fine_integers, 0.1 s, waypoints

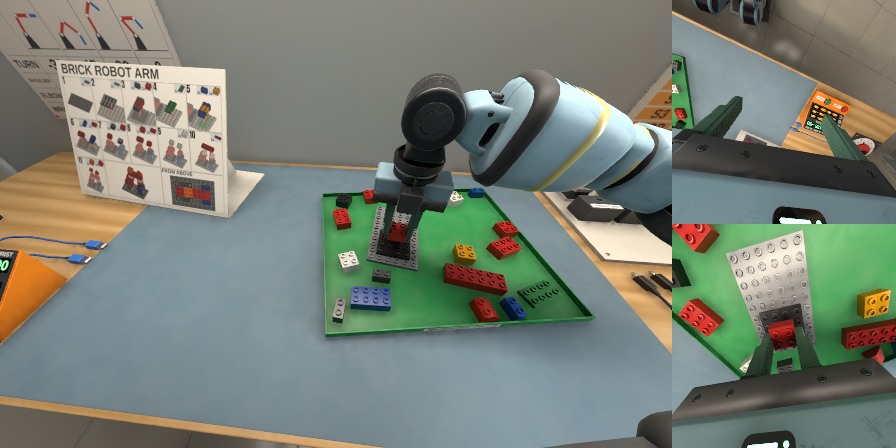R 522 -151 57, 1 0 -100, -34 -94 0, 30. L 333 350 319, 0 0 -100, 0 100 0, 110. Base. Head -5 45. Camera 244 -7 363, 70 -6 -71, -9 -100 0
52247,-15084,5661,-30912,5474,-76,3046,33338,34961,31928,-20,31408,-12,11000,0,0,0,-912,7897

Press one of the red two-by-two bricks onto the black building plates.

52178,-15130,4936,-30902,5495,-48,0,33350,34969,31916,-21,31412,-2,11000,-2,1,-8,-845,7849
